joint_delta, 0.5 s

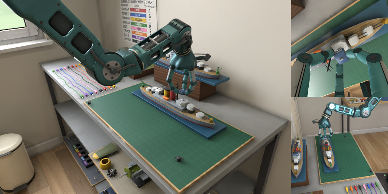R joints 1 29 80 21 -75 149, 596 24 128, 0 0 -100, -86 -51 0, 31, tips 0 -23 152, 22 12 152, -21 12 152. Torso joints 771. Base. Camera 57 -527 491, 49 74 -46, 82 -57 -5

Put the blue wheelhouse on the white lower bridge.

R495490473501540490485t500502499i497498499m503498499 B500500500
